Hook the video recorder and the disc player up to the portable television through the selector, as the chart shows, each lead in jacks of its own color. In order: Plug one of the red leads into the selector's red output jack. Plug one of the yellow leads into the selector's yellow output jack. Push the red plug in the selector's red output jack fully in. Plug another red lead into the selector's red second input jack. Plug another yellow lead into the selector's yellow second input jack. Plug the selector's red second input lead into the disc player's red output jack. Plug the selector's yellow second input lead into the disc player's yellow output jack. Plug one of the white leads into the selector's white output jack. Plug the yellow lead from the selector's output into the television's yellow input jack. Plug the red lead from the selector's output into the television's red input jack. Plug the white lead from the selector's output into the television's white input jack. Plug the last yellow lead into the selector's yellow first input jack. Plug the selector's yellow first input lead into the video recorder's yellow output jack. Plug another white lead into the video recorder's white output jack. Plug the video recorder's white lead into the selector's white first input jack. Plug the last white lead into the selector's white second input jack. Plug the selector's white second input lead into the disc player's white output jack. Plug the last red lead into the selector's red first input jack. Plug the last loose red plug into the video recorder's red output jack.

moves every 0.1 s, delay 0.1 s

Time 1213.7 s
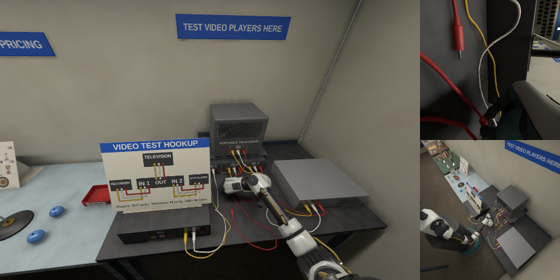C533 R521663378474567570406500465001t514535625i517556627m507545566r490542558l479540553e576626278 E479532

R493496511500505502500
R494496511500506502500
R494496511500506502500
R495496511500506502500
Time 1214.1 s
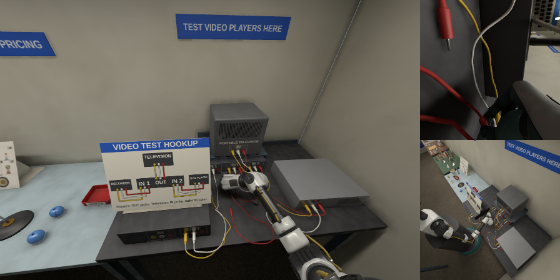C533 R519662383478566572404497472001t514535625i517556627m507545566r490542558l479540553e571627280 E479532

R495496511499506502500
R495496512499507502500
R494496511499507502500
R495497511500506502500
